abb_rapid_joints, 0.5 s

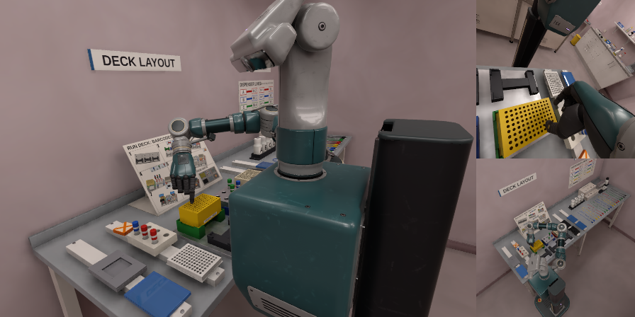R joints 111 50 -110 92 140 -90 -97, 459 -166 139, -1 0 -100, -70 71 0, 22, tips 15 21 124, 15 73 126, 6 43 74, -10 42 65, -22 39 59. Torso joints 596. Base. Camera -66 356 489, 52 -80 -30, -84 -54 -4
MoveAbsJ [111.0,49.7,-110.2,91.5,140.1,-90.3,-96.7], vmax, fine, tool0;
g_MoveTo 22.1;
Set_thumb [15.2,20.8,124.1];
Set_index [15.4,72.7,125.6];
Set_middle [6.1,43.1,73.6];
Set_ring [-10.0,41.5,64.8];
Set_little [-21.9,39.4,59.1];
Set_torso [596.2];
Set_base [0.0,0.0,0.0];

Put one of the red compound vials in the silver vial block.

MoveAbsJ [108.1,33.2,-107.8,87.9,142.9,-80.0,-88.3], vmax, fine, tool0;
g_MoveTo 22.3;
Set_thumb [15.3,20.6,124.0];
Set_index [15.4,73.3,125.6];
Set_middle [6.5,42.7,73.1];
Set_ring [-10.0,40.0,66.2];
Set_little [-21.7,39.4,59.3];
Set_base [-0.1,-0.2,0.0];
